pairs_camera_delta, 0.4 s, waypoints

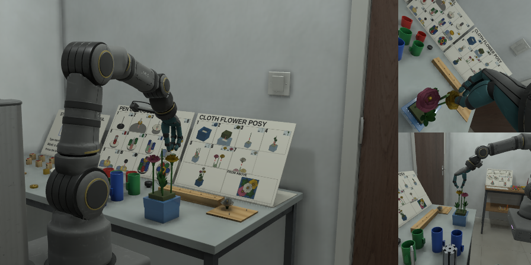R -83 43 1376, -2 99 17, 46 -14 87, 10, tips 13 28 105, 17 51 105, 3 51 105. Base. Camera 491, 2 -99 -16

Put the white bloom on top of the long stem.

position x=+54 y=-1 z=+23 grip=+36 thumb thumb_x=+0 thumb_y=-19 thumb_z=+0 index index_x=+0 index_y=+19 index_z=+0 middle middle_x=+0 middle_y=+19 middle_z=+0 | base forward=+0 left=+0 turn_left=+0.0
